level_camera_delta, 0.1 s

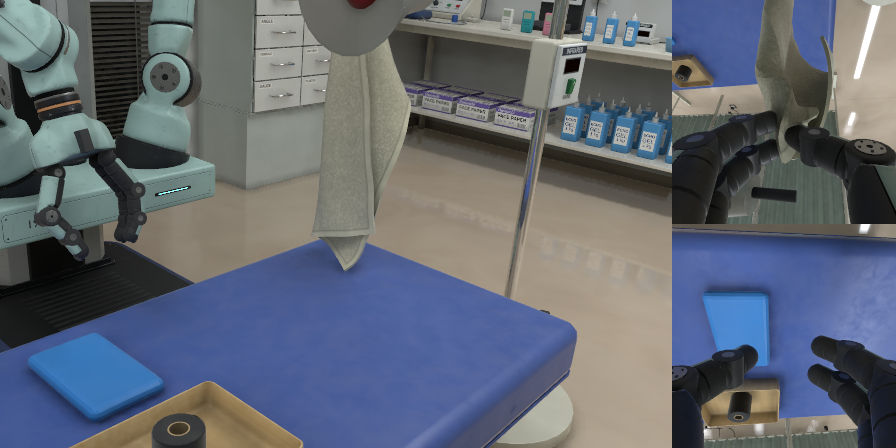R -312 398 923, 31 94 -15, 68 -10 73, 49, tips 0 -37 177, 15 35 178, -15 35 178. L 42 68 1324, 35 73 -59, 77 13 62, 2, tips 0 12 175, 15 -13 176, -15 -13 177. Camera 569, 2 36 93, 100 -7 0

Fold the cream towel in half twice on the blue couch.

R500500500500500500501t500500500i500500500m500501500 L497508484500504500498t500477488i500517492m500520491
